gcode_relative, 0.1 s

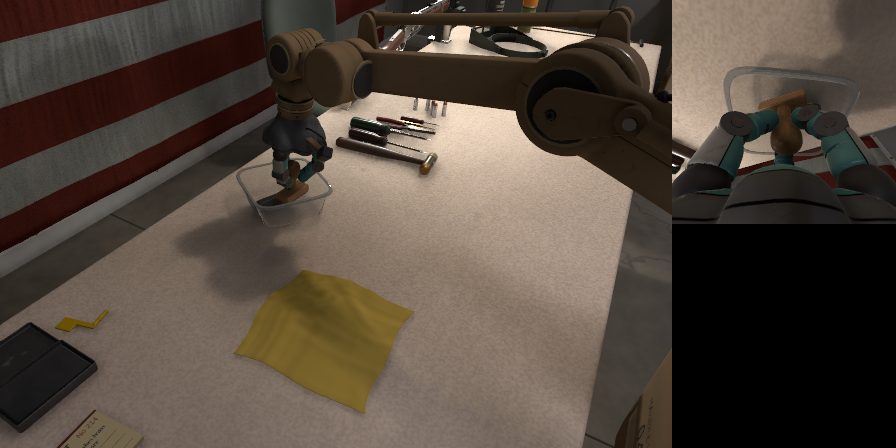R 802 -192 828, 5 0 -100, 83 55 5, 17, tips 0 -17 117, 17 10 119, -17 10 119. Camera 347 454 1297, 39 -70 -60, -86 -51 3

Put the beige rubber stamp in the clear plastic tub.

G91 G1 X0.2 Y0.0 Z-7.8 A0.0 B0.0 C0.0 S2.6
